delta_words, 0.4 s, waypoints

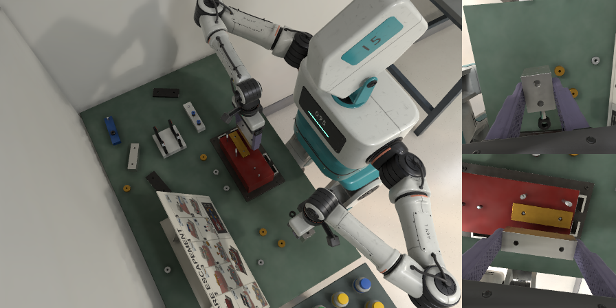R 42 1169 625, 1 100 0, -48 0 88, 104. L 206 1140 281, 0 100 0, -84 0 -55, 40. Base. Camera 2118, -1 91 42, 100 1 0

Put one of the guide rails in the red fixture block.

R down 16 near 1 tipaway 0 close 10 L up 1 ccw 1 close 40 B500500500
